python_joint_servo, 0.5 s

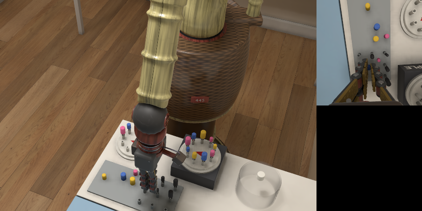R joints 19 26 36 92 1 26 96, 546 -173 76, 1 0 -100, -91 42 -1, 6. Torso joints 282. Camera 1174 -181 1058, -69 3 -73, 3 100 1
arm.servo_j([0.328, 0.446, 0.620, 1.608, 0.013, 0.451, 1.669])
arm.gripper.move(0.006)
torso.move(0.282)

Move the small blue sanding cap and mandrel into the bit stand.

arm.servo_j([0.294, 0.437, 0.625, 1.623, 0.006, 0.450, 1.708])
arm.gripper.move(0.000)
